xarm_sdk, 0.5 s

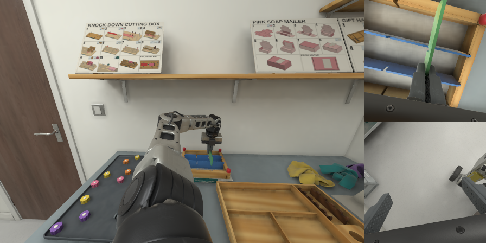R 272 -289 326, -32 -34 -88, -73 68 0, 110. L 334 702 124, 3 17 -98, 97 -24 -1, 3. Base. Head 80 18. Camera 57 92 524, 17 94 -31, 98 -17 0
right.set_servo_cartesian([272.5, -289.2, 326.4, 179.8, -27.9, -133.0])
right.set_gripper_position(850)
left.set_servo_cartesian([333.5, 702.0, 123.9, -179.4, -10.0, 76.0])
left.set_gripper_position(25)
base.move(0.0, 0.0, 0.0)
head.move(80.0, 17.9)

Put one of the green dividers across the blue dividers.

right.set_servo_cartesian([272.3, -289.1, 326.5, 179.7, -27.9, -133.0])
left.set_servo_cartesian([337.7, 702.5, 112.0, -179.7, -10.0, 75.9])
left.set_gripper_position(2)
head.move(79.9, 17.9)
